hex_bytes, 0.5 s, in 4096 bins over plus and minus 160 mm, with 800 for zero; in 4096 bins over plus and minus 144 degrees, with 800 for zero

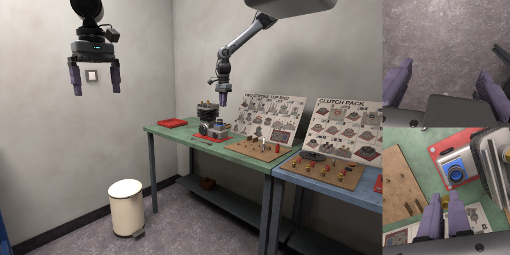R 188 180 1224, 0 100 0, -51 0 86, 12. L -258 41 578, 0 100 0, 70 0 71, 94. Base. Camera 403, 0 25 97, 100 1 0

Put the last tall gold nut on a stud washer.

768C816908048006B4FFF800800800800800800000800800800
